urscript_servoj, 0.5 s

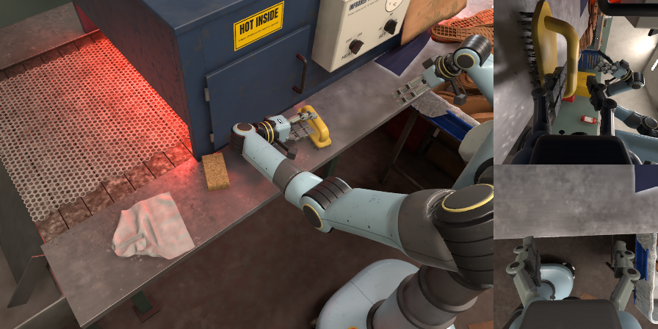R joints 1 21 128 18 -97 13, 433 -302 113, 47 0 -89, 0 -100 0, 104. L joints 40 -2 43 74 -94 -12, 536 0 88, -14 -96 -24, -5 -23 97, 35. Torso joints 439. Camera 38 615 934, 47 -36 -81, -61 -79 0
servoj([0.0224, 0.3640, 2.2378, 0.3195, -1.6998, 0.2278]) # right
rq_move(0) # right
servoj([0.6902, -0.0356, 0.7482, 1.2862, -1.6465, -0.2133]) # left
rq_move(168) # left
set_torso([0.439])

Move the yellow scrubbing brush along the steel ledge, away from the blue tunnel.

servoj([0.6829, -0.0731, 0.7204, 1.2736, -1.5467, -0.2389]) # left
